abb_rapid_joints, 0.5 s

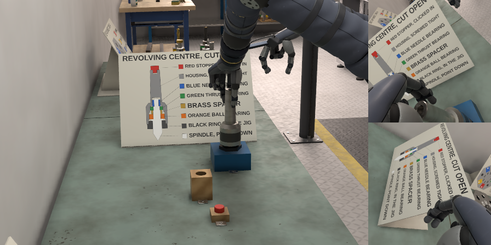R joints 70 59 -53 128 63 -91 53, 481 -219 218, -1 0 -100, 99 11 0, 47, tips 15 16 124, 24 78 126, 6 78 125, -10 40 66, -21 39 59. L joints 130 31 -134 112 98 -26 28, 512 60 187, 0 0 -100, -68 73 0, 31, tips 15 -24 124, 24 -70 125, 6 -70 125, -10 -41 66, -21 -40 59. Torso joints 688. Base. Camera -118 1423 609, 47 -83 -31, -87 -49 -3
T_ROB_R: MoveAbsJ [70.1,59.4,-52.9,128.0,63.3,-90.7,53.4], vmax, fine, tool0;
T_ROB_R: g_MoveTo 47.0;
T_ROB_R: Set_thumb [15.1,15.8,124.4];
T_ROB_R: Set_index [23.8,77.6,125.7];
T_ROB_R: Set_middle [6.3,77.8,125.4];
T_ROB_R: Set_ring [-9.9,40.0,66.3];
T_ROB_R: Set_little [-21.0,39.5,59.3];
T_ROB_L: MoveAbsJ [129.7,30.6,-133.8,112.0,98.2,-26.3,28.2], vmax, fine, tool0;
T_ROB_L: g_MoveTo 31.5;
T_ROB_L: Set_thumb [15.5,-23.6,124.3];
T_ROB_L: Set_index [23.5,-70.2,125.3];
T_ROB_L: Set_middle [6.3,-70.0,125.0];
T_ROB_L: Set_ring [-9.9,-40.6,65.9];
T_ROB_L: Set_little [-21.2,-39.8,58.8];
Set_torso [688.0];
Set_base [0.0,0.0,0.0];

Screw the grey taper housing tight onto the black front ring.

T_ROB_R: MoveAbsJ [69.9,59.8,-52.8,128.2,63.4,-90.4,53.3], vmax, fine, tool0;
T_ROB_R: g_MoveTo 46.6;
T_ROB_R: Set_thumb [15.2,15.5,124.4];
T_ROB_R: Set_index [23.8,77.7,125.7];
T_ROB_R: Set_middle [6.3,77.9,125.4];
T_ROB_R: Set_ring [-9.9,39.9,66.3];
T_ROB_R: Set_little [-20.8,39.4,59.3];
T_ROB_L: MoveAbsJ [128.6,23.1,-127.1,116.9,72.9,-54.6,94.8], vmax, fine, tool0;
T_ROB_L: Set_thumb [15.3,-23.3,124.3];
T_ROB_L: Set_index [23.5,-70.5,125.2];
T_ROB_L: Set_middle [6.3,-70.1,125.0];
T_ROB_L: Set_ring [-9.9,-40.6,65.7];
T_ROB_L: Set_little [-21.3,-38.8,59.6];
